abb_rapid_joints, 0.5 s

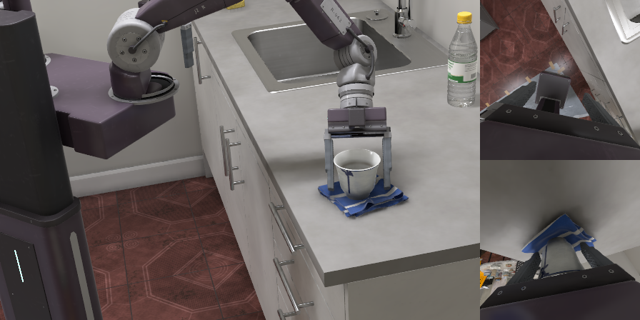R joints 58 58 88 -55 54 -44, 135 -634 30, -59 -30 -75, 45 -89 1, 94. L joints -36 24 109 0 47 36, 343 -24 128, 0 0 -100, 0 -100 0, 110. Torso joints 733. Camera -1067 -1239 787, 72 53 -46, 55 -83 -9
T_ROB_R: MoveAbsJ [58.1,57.7,87.6,-54.5,54.0,-43.9], vmax, fine, tool0;
T_ROB_R: g_MoveTo 94.1;
T_ROB_L: MoveAbsJ [-36.5,23.9,109.5,0.0,46.7,36.4], vmax, fine, tool0;
T_ROB_L: g_MoveTo 110.0;
Set_torso [733.1];

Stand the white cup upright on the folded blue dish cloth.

T_ROB_R: MoveAbsJ [56.6,55.2,87.9,-52.5,56.0,-45.4], vmax, fine, tool0;
T_ROB_R: g_MoveTo 104.1;
